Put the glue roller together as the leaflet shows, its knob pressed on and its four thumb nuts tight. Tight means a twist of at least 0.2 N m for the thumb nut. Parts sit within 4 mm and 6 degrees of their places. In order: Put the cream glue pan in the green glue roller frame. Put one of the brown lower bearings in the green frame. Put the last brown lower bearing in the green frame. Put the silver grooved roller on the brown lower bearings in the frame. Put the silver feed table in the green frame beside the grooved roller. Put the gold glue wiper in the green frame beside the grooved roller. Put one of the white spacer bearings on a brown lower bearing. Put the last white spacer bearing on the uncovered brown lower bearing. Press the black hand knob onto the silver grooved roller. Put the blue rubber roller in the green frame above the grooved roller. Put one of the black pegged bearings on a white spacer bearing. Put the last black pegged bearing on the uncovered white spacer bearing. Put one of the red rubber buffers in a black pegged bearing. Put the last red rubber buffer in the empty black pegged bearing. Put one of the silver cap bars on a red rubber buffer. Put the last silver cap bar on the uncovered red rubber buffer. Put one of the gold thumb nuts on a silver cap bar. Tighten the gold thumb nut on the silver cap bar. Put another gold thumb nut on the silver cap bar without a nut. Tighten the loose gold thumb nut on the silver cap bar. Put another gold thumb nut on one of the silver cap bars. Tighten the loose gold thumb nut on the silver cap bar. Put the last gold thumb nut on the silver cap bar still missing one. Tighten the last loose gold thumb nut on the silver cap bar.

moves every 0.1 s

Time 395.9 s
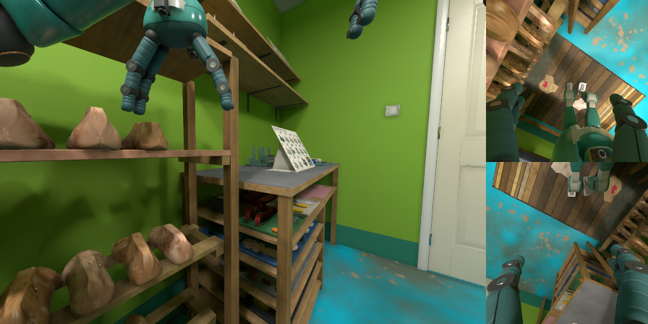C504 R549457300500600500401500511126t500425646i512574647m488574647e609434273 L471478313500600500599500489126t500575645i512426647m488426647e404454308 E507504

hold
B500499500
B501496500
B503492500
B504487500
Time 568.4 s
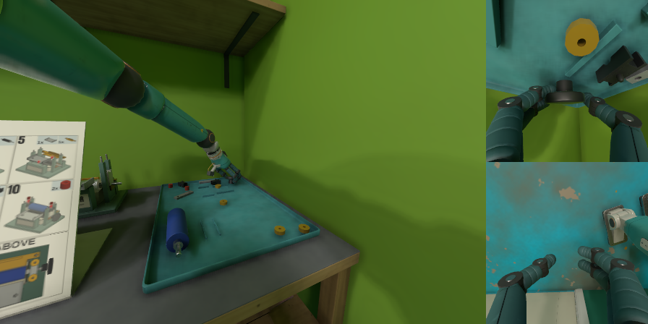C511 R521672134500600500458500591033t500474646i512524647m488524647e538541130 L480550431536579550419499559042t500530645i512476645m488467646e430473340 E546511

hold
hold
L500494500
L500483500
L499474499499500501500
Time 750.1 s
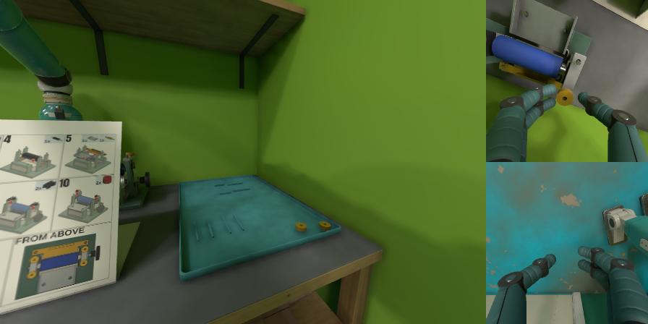C511 R521672135500600500458500591033t500474646i512524647m488524647e539541129 L355515379500600500428500431033t500525645i512475647m488475647e393442316 E546511

L501500499500466500500
L501499500500458500500
L501499500499455500500
L501500500500455500500
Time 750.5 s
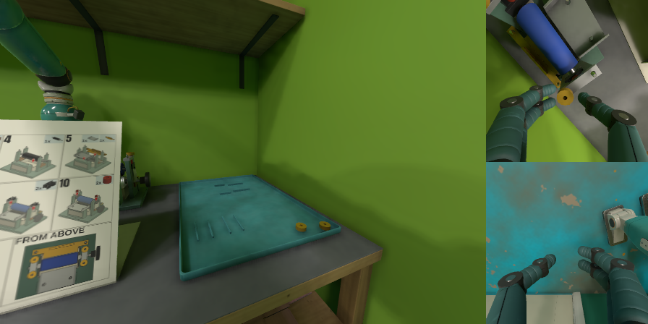C511 R521672135500600500458500591033t500474646i512524647m488524647e539541129 L356514379500600500470500405033t500525645i512475647m488475647e393442316 E546511

L500500500500460500500
L500499500500467500500
L500500500500481500500
hold
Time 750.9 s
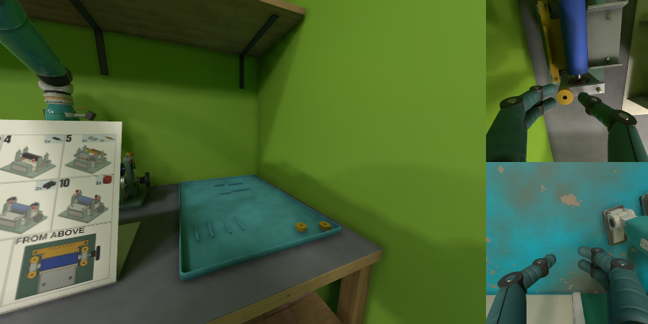C511 R521672135500600500458500591033t500474646i512524647m488524647e539541129 L356514379500600500525500403033t500525645i512475647m488475647e394441316 E546511

L500500500500499500500
hold
hold
L500501501t500497500i500505500m500504500
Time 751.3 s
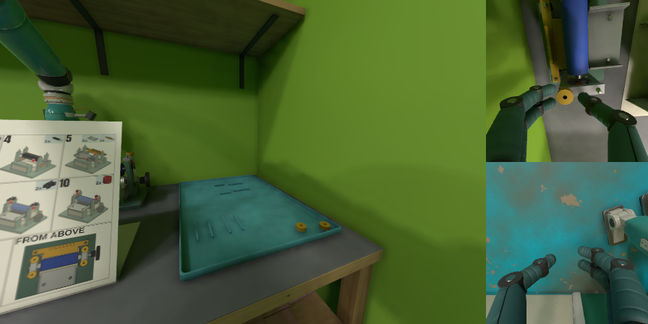C511 R521672135500600500458500591033t500474646i512524647m488524647e539541129 L356514379500600500526500403033t500525645i512475647m488475647e394441316 E546511

Lt500489500i500512500m500512500
hold
L500500500500502500500t500493498i500506498m500506498
L500500500500515500500t500485493i500513494m500512495
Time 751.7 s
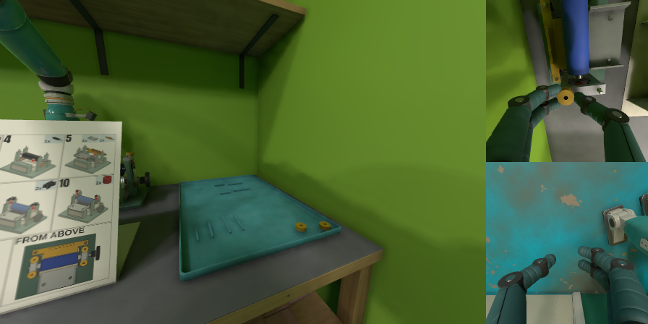C511 R521672135500600500458500591033t500474646i512524647m488524647e539541129 L356514379500600500525500403018t500518646i512483647m488483647e394442316 E546511

L500500500500529500500t500475487i500521490m500519491
L500499500500543500500t500474486i500521490m500520491
L499498500500553500500
L499498500500557500500t500473486i500522490m500521491
